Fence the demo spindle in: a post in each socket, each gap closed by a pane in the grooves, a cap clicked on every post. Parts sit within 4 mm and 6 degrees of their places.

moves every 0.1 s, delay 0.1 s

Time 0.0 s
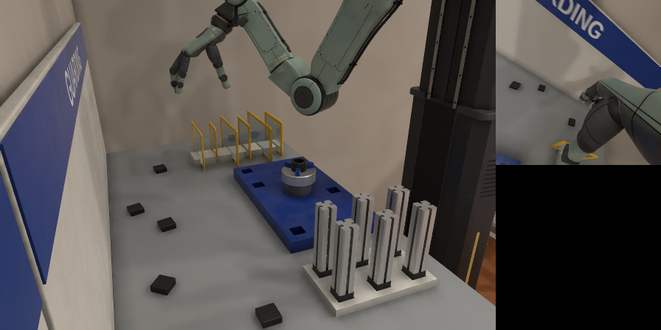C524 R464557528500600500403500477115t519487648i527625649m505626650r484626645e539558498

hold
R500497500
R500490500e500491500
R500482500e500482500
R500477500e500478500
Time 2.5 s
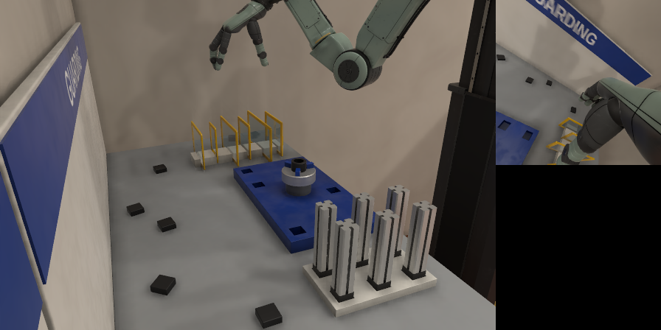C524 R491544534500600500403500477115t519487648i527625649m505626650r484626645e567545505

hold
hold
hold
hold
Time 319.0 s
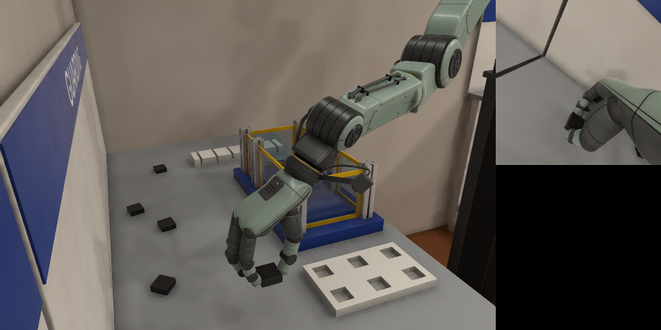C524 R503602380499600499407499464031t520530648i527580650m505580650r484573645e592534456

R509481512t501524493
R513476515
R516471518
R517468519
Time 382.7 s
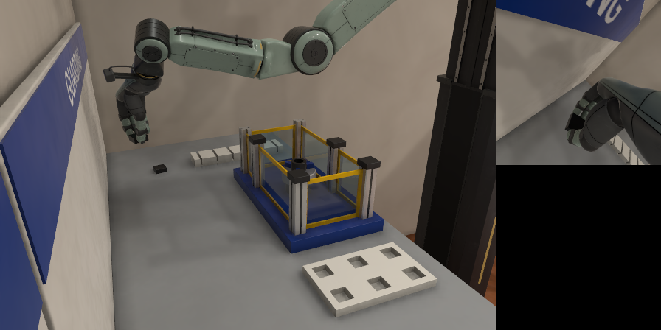C524 R428576482499600501438499579032t519529649i527579650m505581650r484574645e535534482

R529499516500491499500
R528499516500487499500
R526500515500484500500
R524501514500484500500
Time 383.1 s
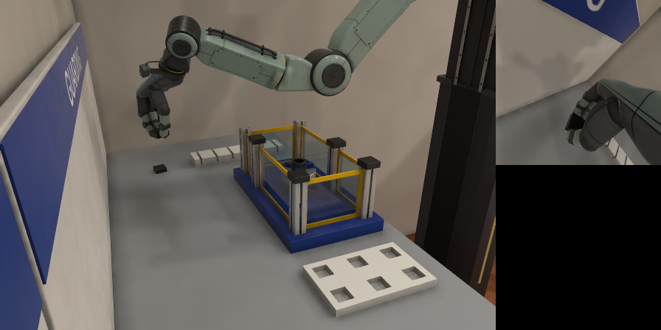C524 R440575489499600500426499567032t519529649i527579650m505580650r484574645e548547489

R523501513500484499500
R523501512500484499500
R523501513500484500500
R523501513500484500500
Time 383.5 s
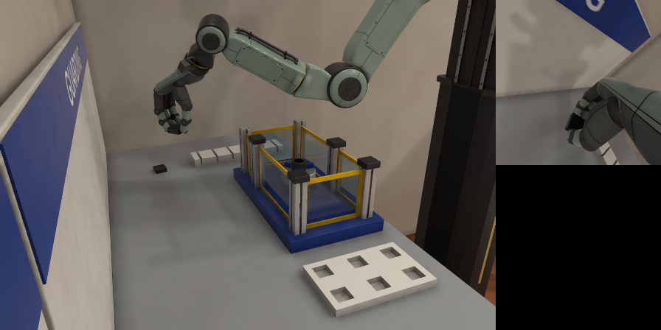C524 R451576495499600500411499546032t519529649i527579650m505580650r484574645e560555495

R523500513500484500500
R523500513500484499500
R523501513500484499500
R523500513500484500500
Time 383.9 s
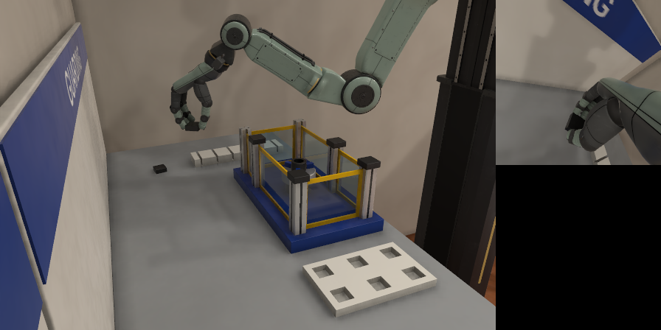C524 R460576500498600501403498526032t519529649i527579650m505580650r484574645e567559499

R523500514500484500500
R523500514500484499500
R523500513500484499500
R522500513500484500500
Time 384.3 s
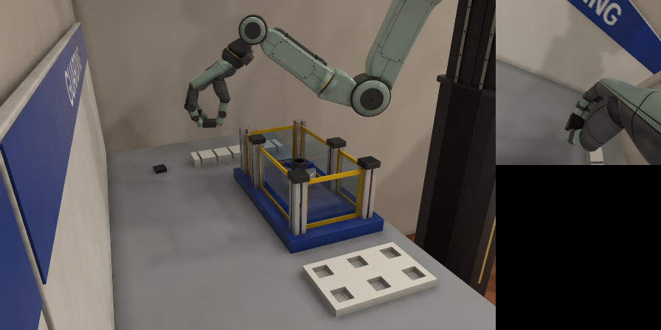C524 R472576507498600501400498497032t519529649i527579650m505580650r484574645e577562504

R523501514499484499500
R524501514499484499500
R525504514500486499500
R526510515500492499500
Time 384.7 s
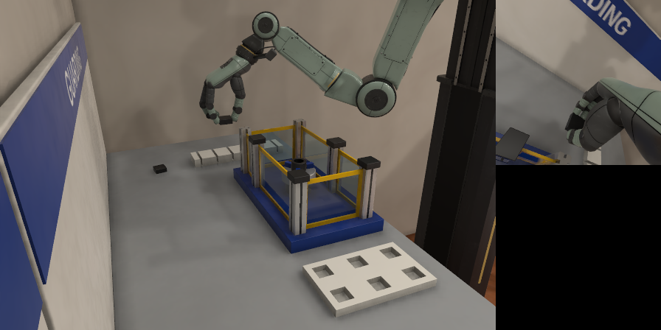C524 R482576513498600500404498473032t519529649i527579650m505580650r484574645e583564507

R525513514
R519511510
R511508506
R505504503
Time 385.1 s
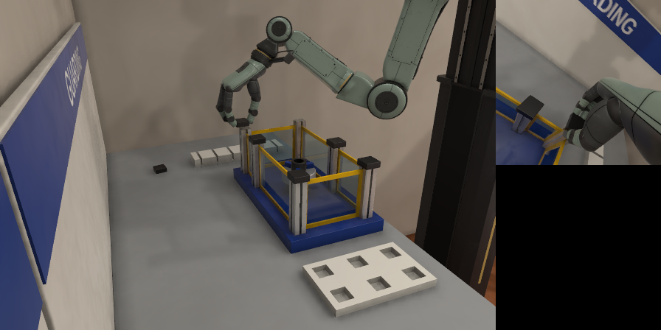C524 R492581518498600499405498469032t519529649i527579650m505580650r484574645e591566507

hold
hold
hold
hold
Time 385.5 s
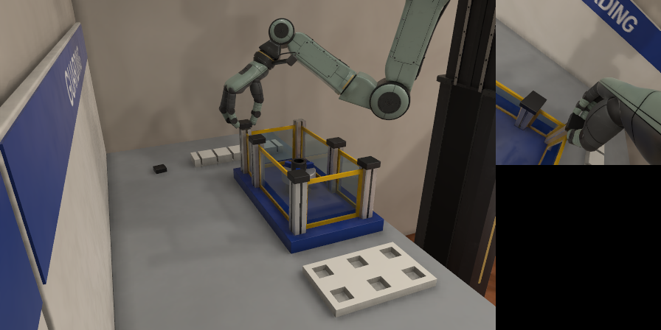C524 R492581518499600500405499469032t519529649i527579650m505580650r484574645e591566507

R500501500
R500502500
R501503500
R501503500
hold
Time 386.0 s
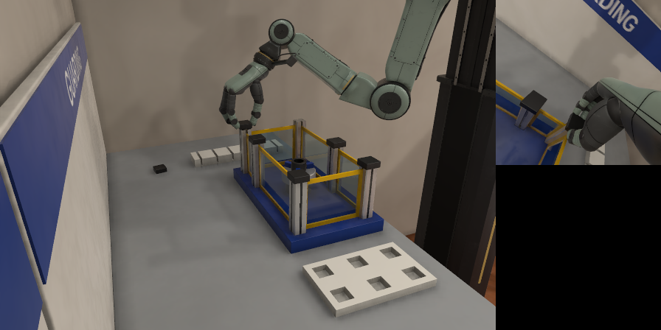C524 R493582518499600500405499469032t519529649i527579650m505580650r484574645e592566506

hold
R501500500
R501501500
R500502500
hold
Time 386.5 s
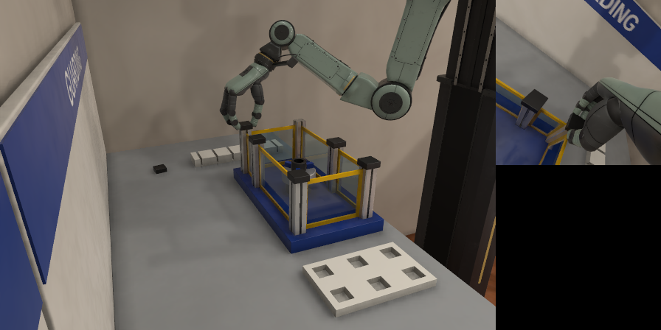C524 R493583518499600500405499469032t519529649i527579650m505580650r484574645e592566506

R500501499
R500502499
R500502500
hold
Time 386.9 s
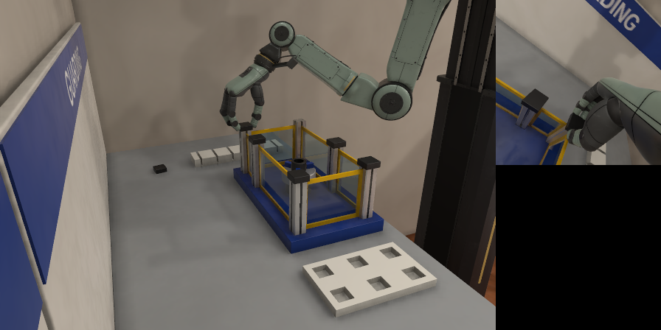C524 R493584518499600500405499469032t519529649i527579650m505580650r484574645e592566506

R500501500
R500502500
R500502500
R500502500
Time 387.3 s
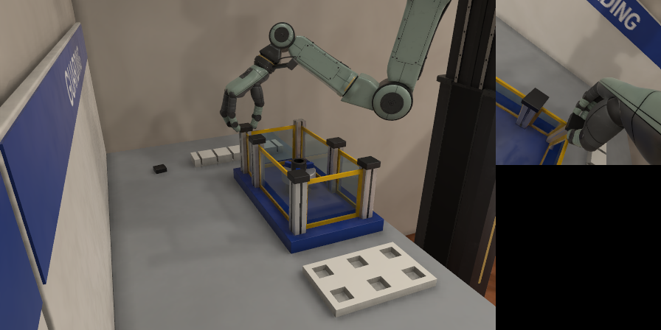C524 R493584518499600500405499469032t519529649i527579650m505580650r484574645e593566506

hold
R501502500
R501503500
R500503500
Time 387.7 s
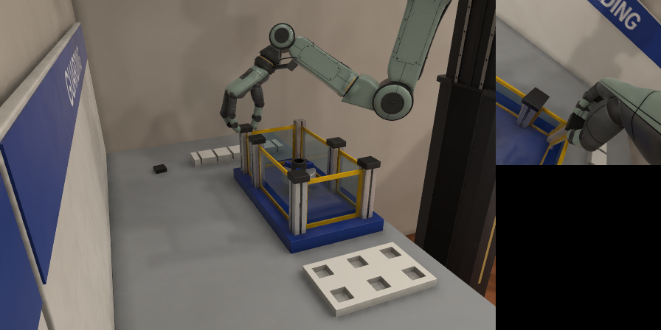C524 R493585518498600500405498469031t519529649i527579650m505580650r484574645e593566506

R500503500
R500504500
R500505500
R500500500500500500500
hold
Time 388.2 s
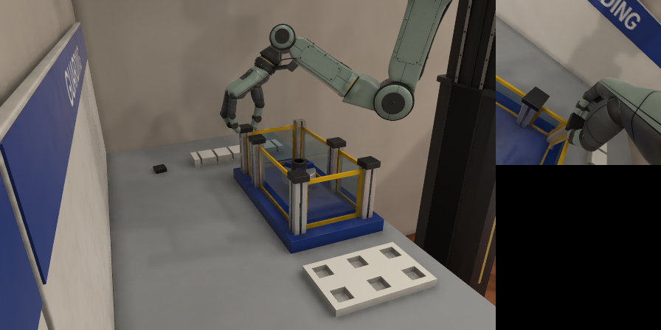C524 R493585518498600500405498469032t519529649i527579650m505580650r484574645e593566506

hold
hold
hold
hold
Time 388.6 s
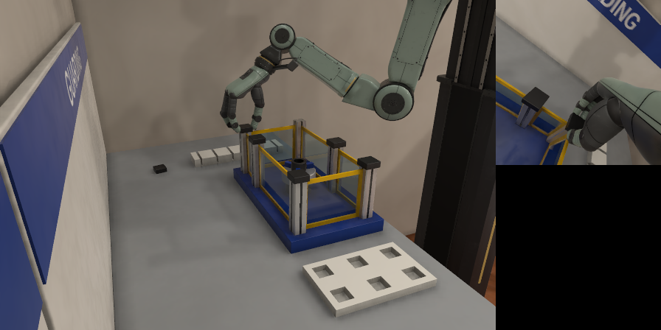C524 R493585518498600500405498469032t519529649i527579650m505580650r484574645e593566506

R500500500500500499500
R500499500
hold
R500498500
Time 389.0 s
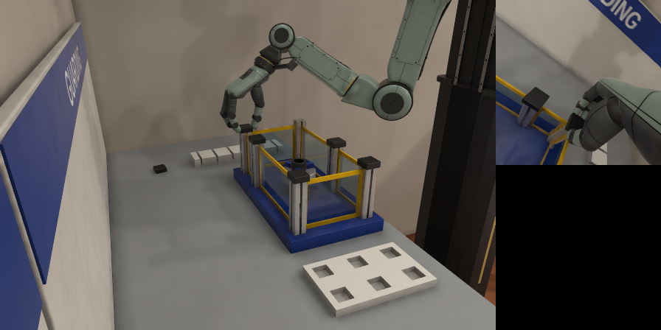C524 R493585518499600500405499469032t519529649i527579650m505580650r484574645e593566506

hold
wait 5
Rt503520495m500493497
hold
hold
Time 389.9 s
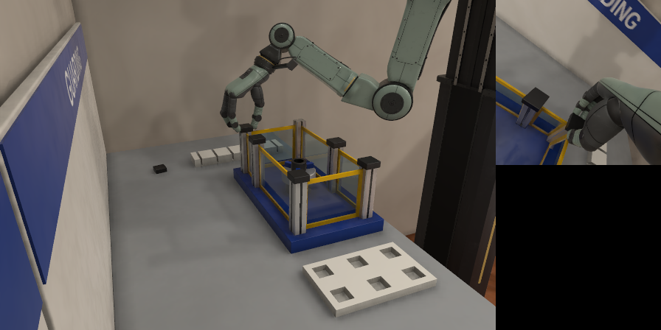C524 R493585518499600500405499469032t519529649i527579650m505580650r484574645e593566506

hold
R501500500
R500501500
R500502500
hold
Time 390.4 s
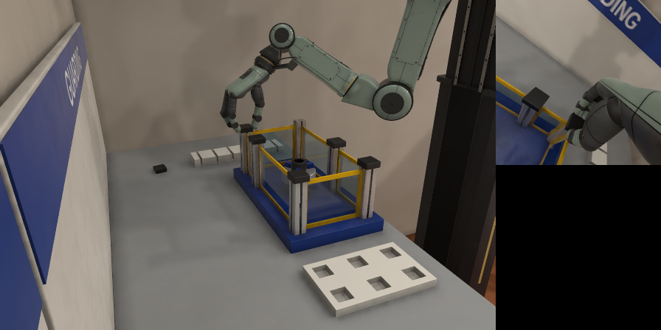C524 R493585518499600500405499469031t520529649i527579650m505580649r484574645e593566506

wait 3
Rt501510498i500493498m500497499
Rt500499500i500499500m500499500
Ri500501500m500501500r500501500
hold
Rt501500500i500501500m500502500r500502500
R500501500t500499500i500501500r500502500
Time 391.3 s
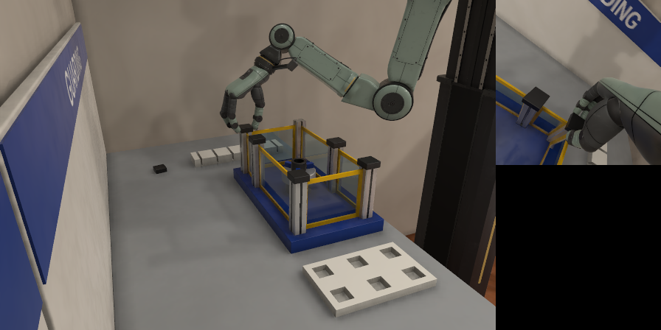C524 R493585518499600500405499469035t520527649i527581650m505581649r484575645e593566506

Rt500496500i500505500m500505500r500506500
Rt500492500i500512499m500508500r500511500
Rt499493500m500509500r500515500
Rt499496500i500507500r500512500
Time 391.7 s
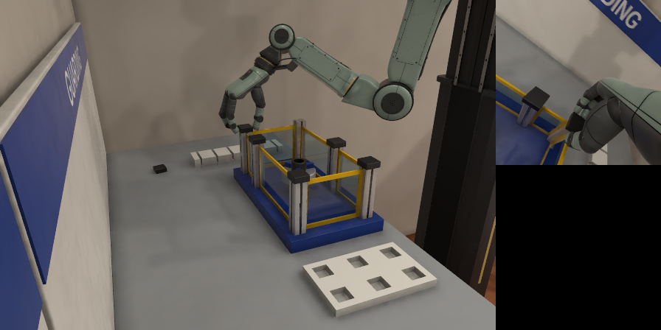C524 R493585518499600500405499469051t520520649i527591650m505589650r484586645e593566506

Ri500501500
Rt500501500
Rt500501500
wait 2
R500496499m501500500
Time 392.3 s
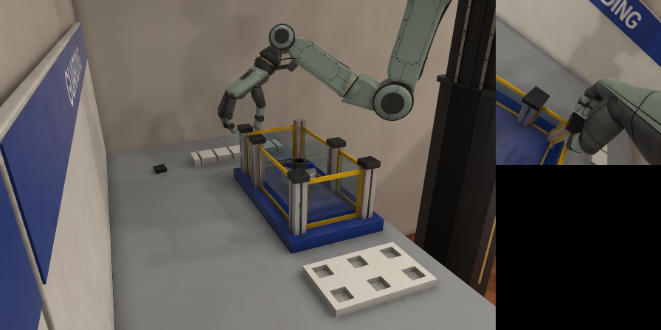C524 R493585518499600500405499469053t519520649i527592650m505592650r484592645e593566506

R501491499
R500487500
R500485501
R499486501
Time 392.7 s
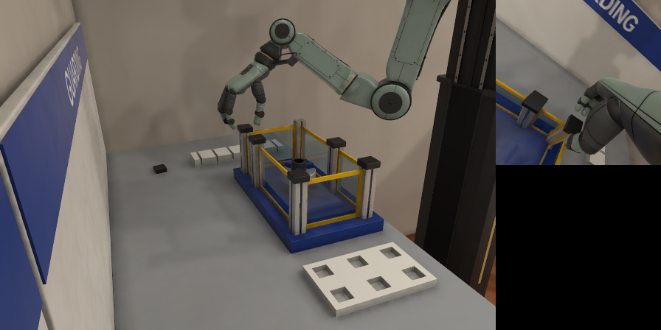C524 R493580518499600500405499469053t519520649i527592650m506592650r484592645e591566507

R499490500
R500495500
hold
hold
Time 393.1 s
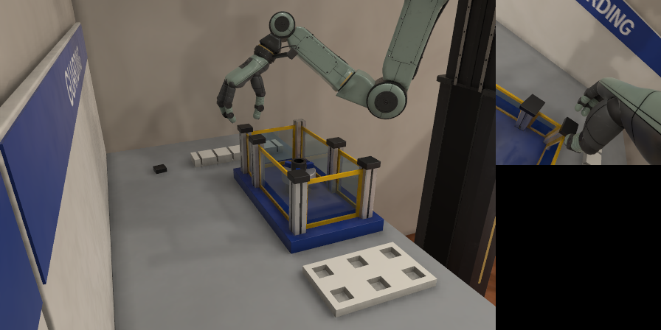C524 R493577518499600500405499469053t519520649i527592650m506592650r484592645e589565507

hold
R493499501
R485498504
R475497509
R467497512500498500500
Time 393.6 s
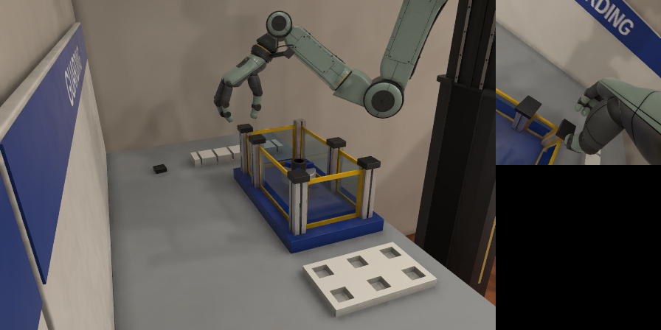C524 R490577519499600500405499469053t519520649i527592650m506592650r484592645e586565508

R461498514500497500500
R458500514500497500500
R457500512500497501500
R457500511501497501500
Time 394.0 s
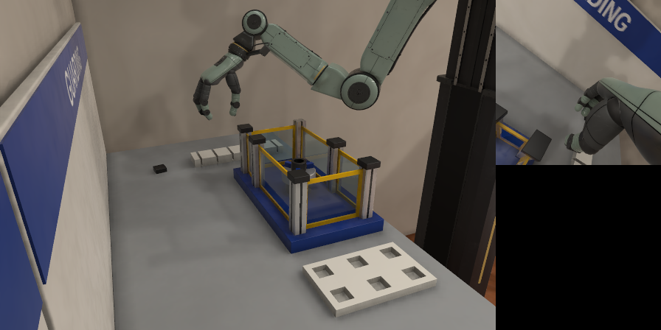C524 R471576526500600499406500465053t519520649i527592650m506592650r484593645e567557516

R456500513501497501500
R456500514500497501500
R457501515500497501500
R457501515500497501500
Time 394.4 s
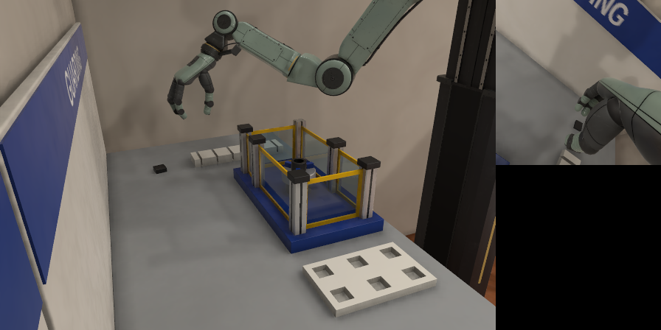C524 R454576531501600499408500461053t519520649i527592650m506592650r484593645e555550520

R459501513501498501500
R461500512501498501500
R465500510500498502500
R469500510500498502500
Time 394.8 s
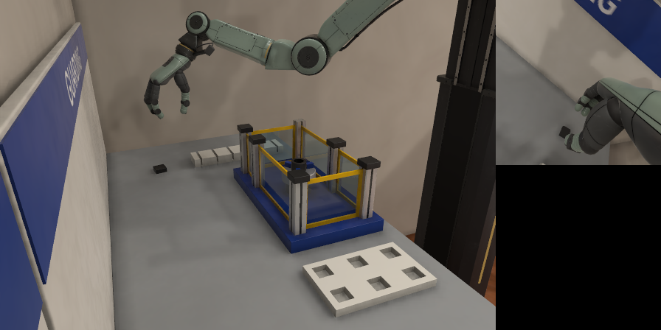C524 R434577537502600500410501456053t519520649i527592650m506592650r484593645e536532527

R473501509501498501500
R478500507
R484500505500499502500
R492500503
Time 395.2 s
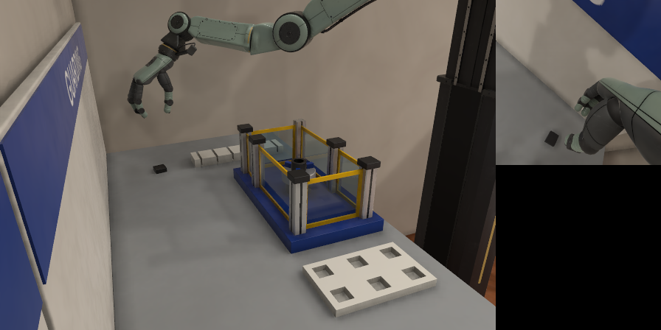C524 R423577541501600500411501454053t519520649i527592650m506592650r484593645e527519530

R498500501501500501500
hold
hold
hold
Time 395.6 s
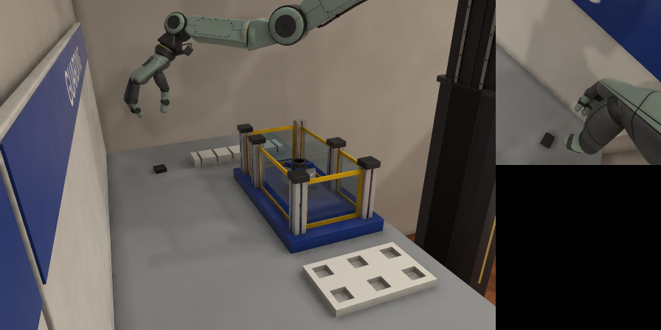C524 R421577541500600500411500454053t519520649i527592650m506592650r484593645e526519530

R500503500e500502500
R500509500e499508501
R500515500e499515501
R500520500e500519500
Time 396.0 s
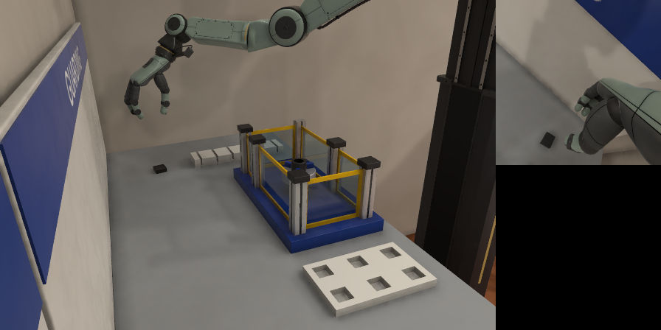C524 R421579541500600500411500454053t519520649i527592650m506592650r484593645e526520530

R500524500e500518500
R500521500e499517500
R500517500e499518500
R500517500e500518500
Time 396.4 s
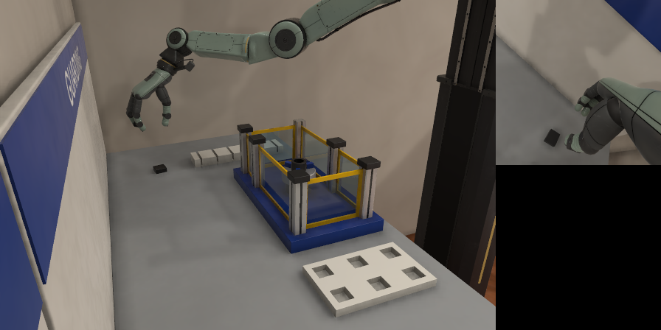C524 R421590541500600500411500454053t519520649i527592650m506592650r484593645e526530530

R500518500e500518500
R500517500e500518500
R500517500e500518500
R500517500e500518500
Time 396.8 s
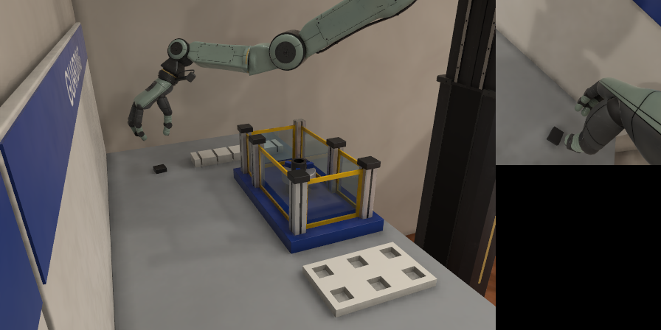C524 R421598541500600500411500454053t519520649i527592650m506592650r484593645e526538530

R500518500e499518500
R500518500e500518500
R500518500e500518500
R500518500e500518500
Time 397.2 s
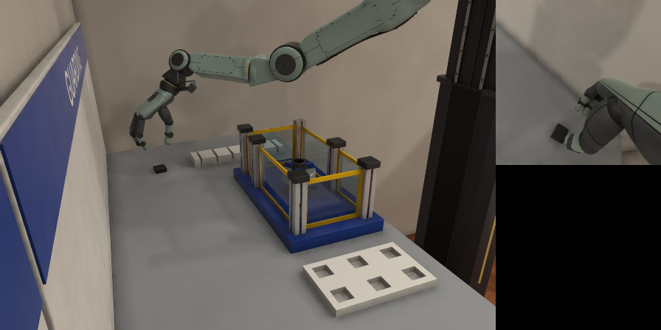C524 R421606541500600500411500454053t519520649i527592650m506592650r484593645e526546530

R500517500e500519500
R500518500e500519500
R500519500e500519500
R500517500e500519500
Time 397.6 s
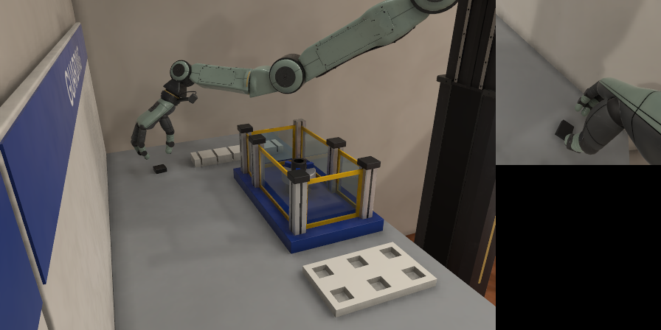C524 R421613541500600500411500454053t519520649i527592650m506592650r484593645e526553530

R500512500e500519500
Re500512500
hold
hold
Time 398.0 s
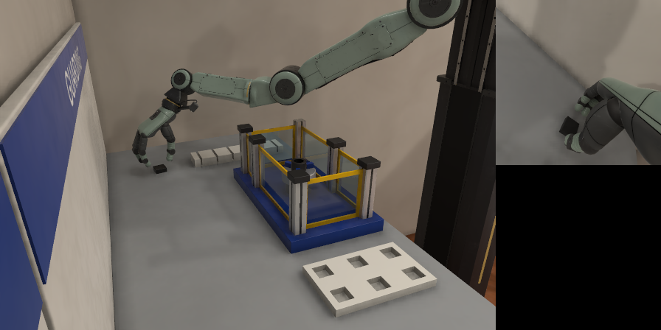C524 R421618541500600500411500454053t519520649i527592650m506592650r484593645e526560530

hold
hold
R501505500
R501509500
